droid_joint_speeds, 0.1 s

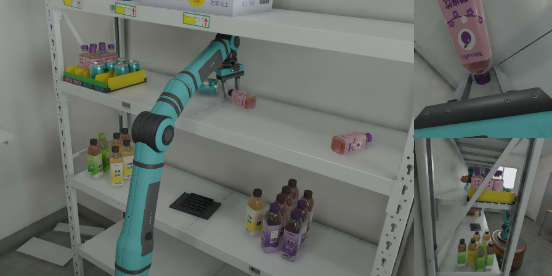R joints 7 9 61 -8 105 -62, 712 -113 533, 7 -14 -99, -79 60 -14, 51. Base. Camera -874 -625 1043, 85 33 -40, 38 -92 5

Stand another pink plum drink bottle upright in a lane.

[0.00, 0.00, 0.00, 0.00, 0.01, 0.00, 0.90, 0.000, 0.000, 0.00]
